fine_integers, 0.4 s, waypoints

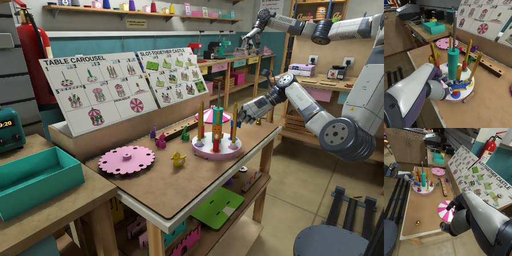R 652 -161 362, -33 20 -92, 51 86 1, 21, tips 15 22 124, 15 72 125, 6 43 74, -10 41 66, -21 39 59. L 495 232 131, 53 -19 -83, -33 -95 1, 0, tips 16 -42 124, 17 -55 125, 6 -45 63, -10 -43 55, -22 -42 50. Base. Camera 103 1052 471, 57 -72 -39, -78 -62 0
65201,-16094,36242,-7197,-26643,-1609,2124,1526,2157,12423,1542,7214,12534,591,4347,7403,-1013,4075,6587,-2114,3895,5926,49523,23163,13070,28678,-4763,8817,0,1573,-4173,12413,1746,-5527,12539,644,-4547,6250,-1010,-4321,5548,-2196,-4203,5039,0,0,0

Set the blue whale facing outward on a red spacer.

65186,-16099,36268,-7197,-26644,-1611,2113,1522,2123,12425,1534,7192,12511,573,4385,7377,-1017,4075,6559,-2162,3907,5881,49524,23162,12670,28675,-4766,8823,35,1803,-5175,12063,1820,-4496,12175,644,-4547,6238,-1037,-4260,5564,-2156,-4203,5032,1,-5,2
